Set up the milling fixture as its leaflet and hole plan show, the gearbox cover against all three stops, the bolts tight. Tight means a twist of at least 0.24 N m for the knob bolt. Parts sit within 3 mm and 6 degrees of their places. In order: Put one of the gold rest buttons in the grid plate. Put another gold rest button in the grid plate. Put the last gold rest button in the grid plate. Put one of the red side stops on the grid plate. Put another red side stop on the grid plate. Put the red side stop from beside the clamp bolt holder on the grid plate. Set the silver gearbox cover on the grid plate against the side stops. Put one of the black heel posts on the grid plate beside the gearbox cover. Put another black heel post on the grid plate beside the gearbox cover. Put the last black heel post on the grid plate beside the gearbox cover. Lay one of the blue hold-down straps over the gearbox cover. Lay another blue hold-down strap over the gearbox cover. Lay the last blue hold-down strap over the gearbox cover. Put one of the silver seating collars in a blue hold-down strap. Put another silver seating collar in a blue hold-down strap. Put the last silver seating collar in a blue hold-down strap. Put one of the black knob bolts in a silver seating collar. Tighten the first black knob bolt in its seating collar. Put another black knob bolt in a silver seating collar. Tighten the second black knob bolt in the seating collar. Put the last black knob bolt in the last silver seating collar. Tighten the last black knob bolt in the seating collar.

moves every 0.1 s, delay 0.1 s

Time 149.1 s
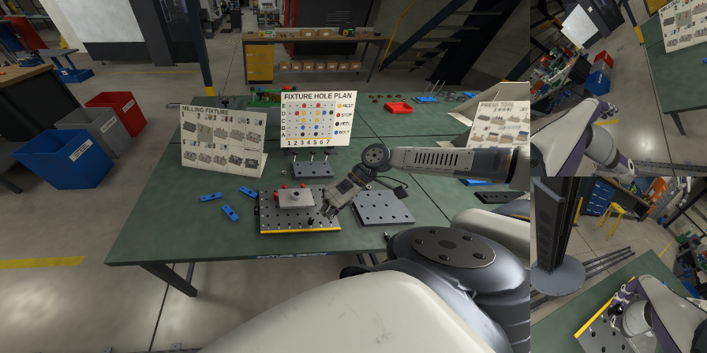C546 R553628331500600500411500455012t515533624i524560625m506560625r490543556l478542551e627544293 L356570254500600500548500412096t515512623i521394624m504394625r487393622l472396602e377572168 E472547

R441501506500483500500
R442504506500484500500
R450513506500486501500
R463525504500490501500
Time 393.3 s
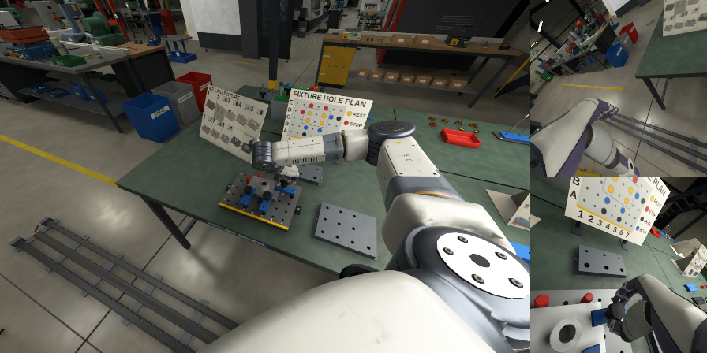C546 R518632368499600501591500540027t515526624i523567625m506568625r490543556l478541551e573566342 L356568254500600500548500412096t515512623i521394624m504394625r487393622l472396602e377571169 E472547

hold
R499500499500502500500i498486496m500488496
hold
hold
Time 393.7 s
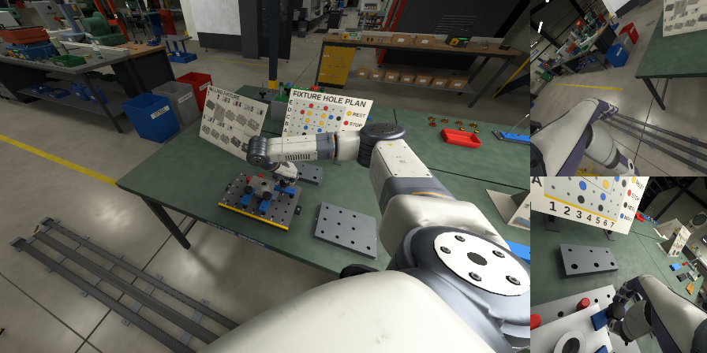C546 R518632368500600500595500532027t515526624i523568625m506568625r490543556l478541551e571567342 L356568254500600500548500412096t515512623i521394624m504394625r487393622l472396602e376571169 E472547

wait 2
Rt502520495i499488497m500490497
Rt501508498i500495499m500496499
Rt500499500i500501500m500501500
R499501500t500497500i499503500m500503500
Rt500495500i499505500m500505500
Rt500491500i500508500m500508500r500498503l500499503
Rt500494500i500508500m500507499r500498506
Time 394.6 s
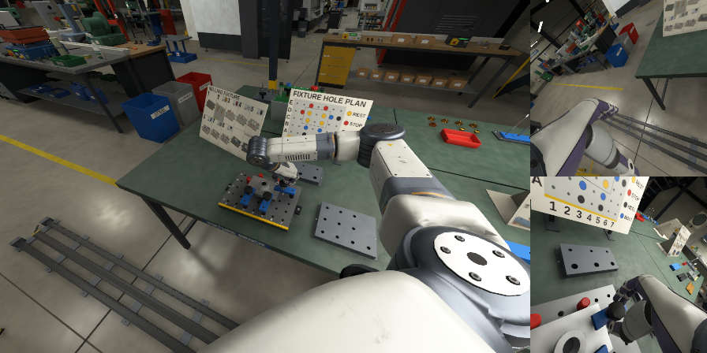C546 R517633368499600500595500532035t515522624i523572625m506572626r490543556l478541551e571567342 L356568254500600500548500412096t515512623i521394624m504394625r487393622l472396602e376571169 E472547

Ri501503500m501503499r500498506l501498506
R500500500500498500500r500500503
R500500500500481500500r500500502l500500503e510493498
R500500500500461500500i500499500r500500502l500500502
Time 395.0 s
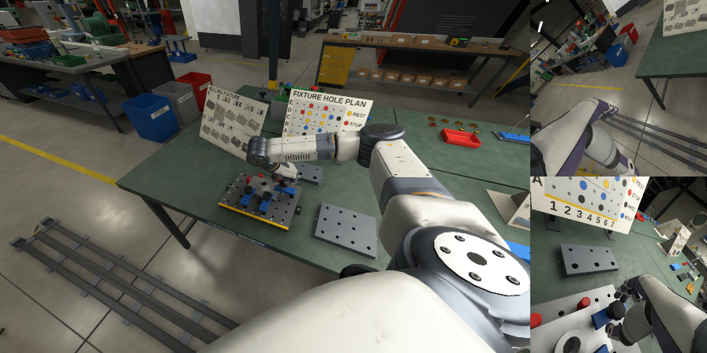C546 R517633368499600500595501532045t515517624i524577625m506577625r490540562l479539557e571567342 L356568254500600500548500412096t515512623i521394624m504394625r487393622l472396602e376571169 E472547

R501499500500447500500
R501500499500443500500r500500502e539484486
R501500500500441500500r500500502l501500501
R500500500500441500500
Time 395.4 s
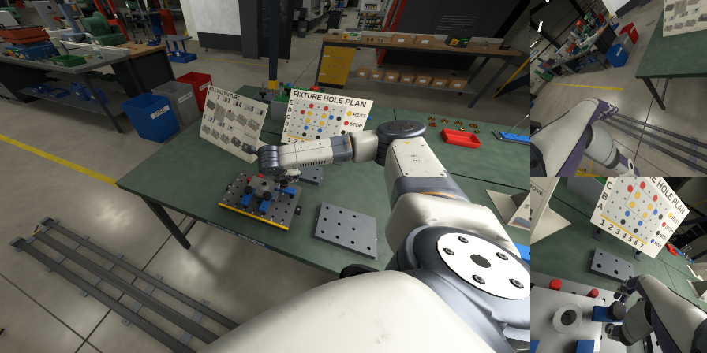C546 R517633368500600500560501580045t515517624i524576625m507577625r490540564l478539558e582563339 L356568254500600500548500412096t515512623i521394624m504394625r487393622l472396602e377571169 E472547

R500499500500442500500
R500499499500442501500e544489470
R501499500500443501500
R501500500500444501500
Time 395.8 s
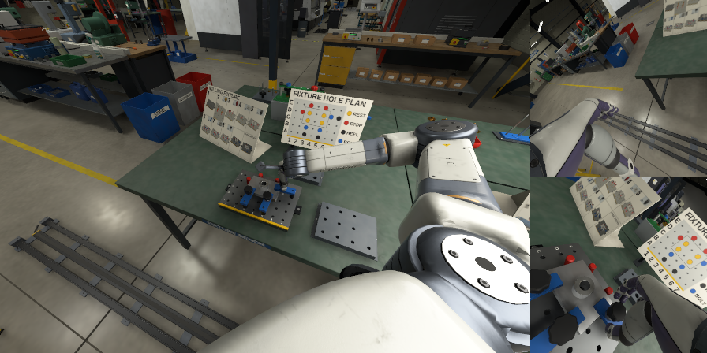C546 R517633368501600499488501599045t515517624i524576625m507577625r490540566l479539559e599558330 L356568254500600500548500412096t515512623i521394624m504394625r487393622l472396602e376571169 E472547

R501500501500451501500e519490484
R500500501500459502500
R499499502500464502500
R500500501500467501500
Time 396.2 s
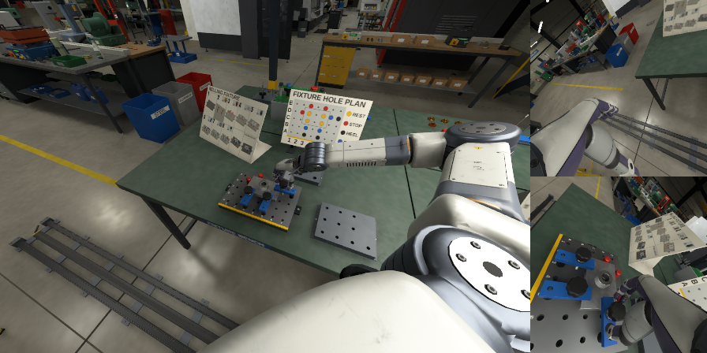C546 R517633368501600499429501571045t515517624i524576625m507577625r490540566l479539559e607555324 L356569254500600500548500412096t515512623i521394624m504394625r487393622l472396602e376572169 E472547

R500500501500467500500
R500500501500467500500
R500500501500466500500
R500500500500462501500e490514508
